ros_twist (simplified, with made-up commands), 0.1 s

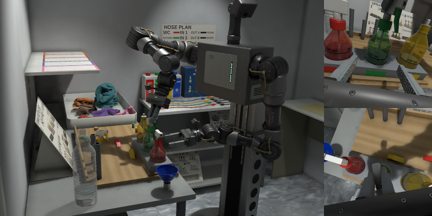R 491 -74 212, 50 10 -86, 21 -98 0, 14. L 409 -36 99, 90 -41 -14, -42 -91 0, 88. Base. Camera 1287 1106 695, -56 -77 -29, -81 58 2

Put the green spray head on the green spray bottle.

right_twist: {linear: {x: 0.000, y: 0.002, z: 0.000}, angular: {x: -0.01, y: 0.01, z: -0.37}}
right_gripper: {position: 0.000}
left_twist: {linear: {x: 0.000, y: 0.000, z: 0.000}, angular: {x: 0.00, y: 0.00, z: 0.00}}
left_gripper: {position: 0.088}
cmd_vel: {linear: {x: 0.000, y: 0.000}, angular: {z: 0.00}}
